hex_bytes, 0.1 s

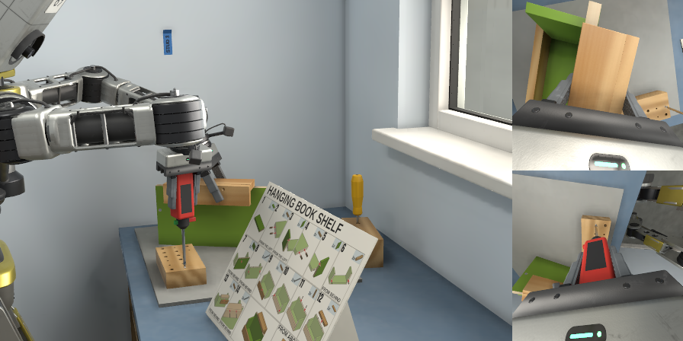R -172 409 1537, -10 99 14, -83 -1 -55, 42. L -98 453 1774, 41 91 -7, -19 1 -98, 76. Base. Camera 613, -1 22 98, 100 3 0

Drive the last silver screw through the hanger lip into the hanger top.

800800800800800800B5A800800800800800800AD5800800800
